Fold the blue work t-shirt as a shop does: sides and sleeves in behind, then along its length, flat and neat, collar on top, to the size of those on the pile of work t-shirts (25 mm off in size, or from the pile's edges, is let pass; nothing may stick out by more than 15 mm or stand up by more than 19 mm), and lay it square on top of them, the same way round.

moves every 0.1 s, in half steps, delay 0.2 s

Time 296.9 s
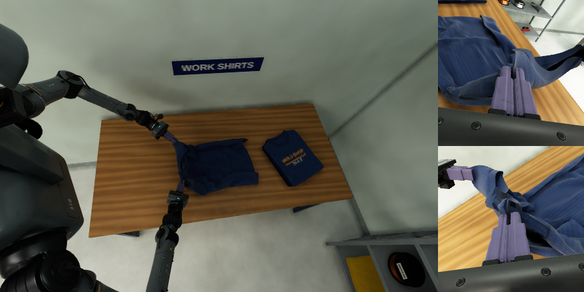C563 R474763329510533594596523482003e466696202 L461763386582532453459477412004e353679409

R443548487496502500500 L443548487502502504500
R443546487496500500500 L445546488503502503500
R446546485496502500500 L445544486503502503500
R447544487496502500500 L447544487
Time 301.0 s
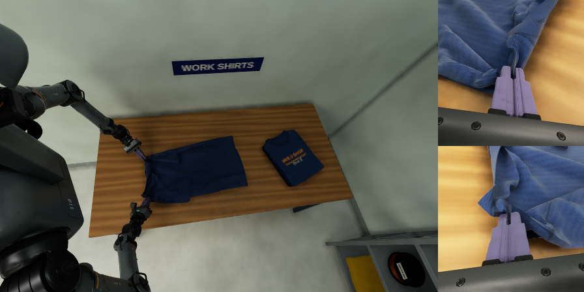C563 R426803314512559580591462515003e451708219 L412803376561559447421538452004e353685405

L497502503509508496500
R498502496 L496502500
hold
hold
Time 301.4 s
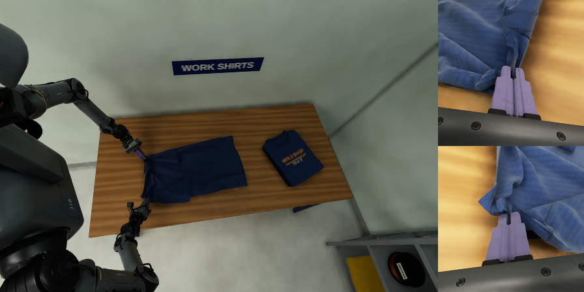C563 R426804314513562578587455522003e455708223 L411804377559561447419545462004e355684406

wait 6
R500500500499500498527 L501500502500498500525
hold
R499500498
hold
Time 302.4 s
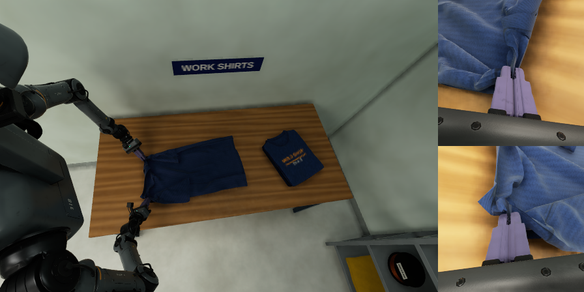C563 R426804314513562578586454522003e455708223 L411804376559561448419545462004e355684405

hold
hold
hold
hold
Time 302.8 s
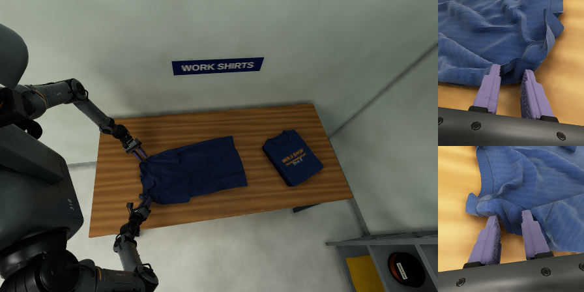C563 R426804313513562578586454522030e455708223 L411804377559561448420545461029e355684406

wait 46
R499498498 L498498501
R498494486e512496497 L489494509
R497488471e520492492 L478488520
R494482464e523488486 L471482525
R491478463e521486487 L471478525501500502500
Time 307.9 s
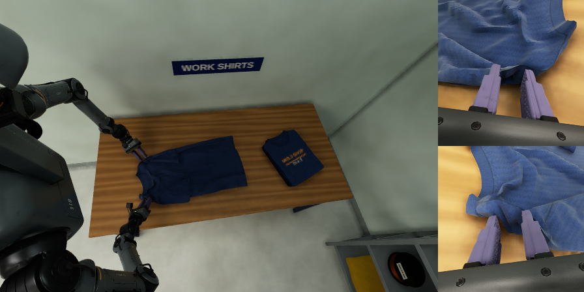C563 R426803311513562577586454522030e457707222 L409803378559561448420545461029e353683407

R496476474498506505500e515488485 L480476521500494504500
R500476485495514509500e510492483 L492474518499488509504
R501474491494520511500 L495474515497482514500
R500472494493522514504 L495472515498478516500
